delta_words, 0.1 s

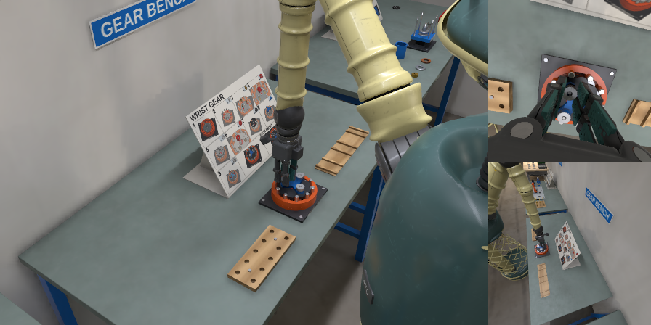R 123 931 1103, 0 100 1, 63 0 78, 22. Base. Camera 1019, 0 62 78, 100 1 0

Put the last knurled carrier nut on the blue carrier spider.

R up 1 cw 8 close 10 B500500500
